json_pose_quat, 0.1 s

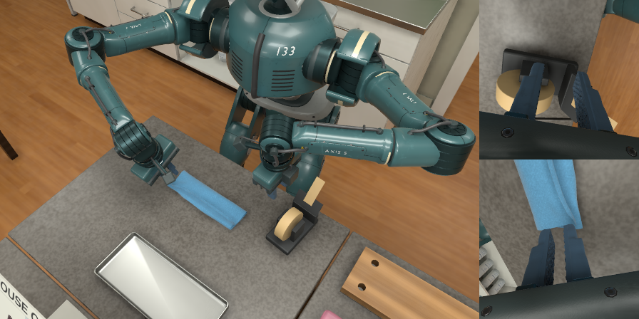R 407 -112 66, -33 7 -94, 93 -16 -33, 12. L 357 163 127, -13 2 -99, -97 22 13, 32. Base. Camera 848 338 877, -55 -30 -78, -47 88 -1
{"right": {"position": [0.407, -0.112, 0.066], "rotation": [0.133, -0.755, -0.633, 0.104], "gripper": 0.012}, "left": {"position": [0.357, 0.163, 0.127], "rotation": [0.045, 0.623, -0.780, -0.048], "gripper": 0.032}, "base": [0.000, 0.000, 0.000]}

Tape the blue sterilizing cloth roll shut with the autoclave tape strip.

{"right": {"position": [0.407, -0.112, 0.065], "rotation": [0.133, -0.755, -0.633, 0.105]}, "left": {"position": [0.316, 0.210, 0.148], "rotation": [0.018, 0.617, -0.786, -0.021]}}
